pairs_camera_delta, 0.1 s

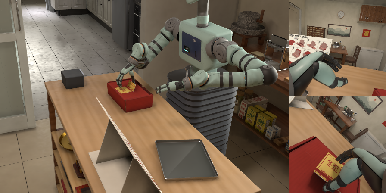R -99 -69 1814, 3 91 41, -89 21 -41, 67, tips 12 -2 105, 18 77 105, 4 78 105. L 72 -32 1550, -76 25 60, 58 -14 80, 27, tips 13 -19 105, 18 -59 105, 3 -59 105. Base. Camera 877, 5 -89 -46

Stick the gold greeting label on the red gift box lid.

R: position x=+12 y=+6 z=+10 rotation rx=+0.4 ry=+1.7 rz=-3.3 grip=-5 thumb thumb_x=+0 thumb_y=+9 thumb_z=+1 index index_x=+0 index_y=+2 index_z=+1 middle middle_x=+0 middle_y=+4 middle_z=+0 | L: position x=+0 y=+0 z=+0 grip=-1 thumb thumb_x=+0 thumb_y=+0 thumb_z=+0 index index_x=+0 index_y=+1 index_z=+0 middle middle_x=+0 middle_y=+0 middle_z=+0 | base forward=+0 left=+0 turn_left=+0.0
